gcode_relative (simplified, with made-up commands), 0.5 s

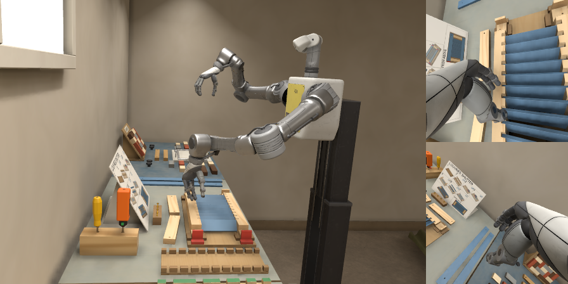R 503 -324 1366, 0 1 -100, 98 21 0, 62, tips 12 12 134, 25 90 136, 6 89 136, -11 90 131. L 576 175 956, -23 38 -89, -49 75 45, 57, tips 13 -14 134, 26 -87 136, 7 -87 135, -11 -44 71. Base. Camera 748 1664 1475, -14 -97 -18, -99 14 6

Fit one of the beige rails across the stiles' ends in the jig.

T1 G91 G1 X-0.2 Y0.4 Z0.2 A0.0 B0.0 C0.0 S61.8
T2 G91 G1 X38.1 Y36.9 Z-10.7 A-7.7 B-4.8 C17.3 S57.0
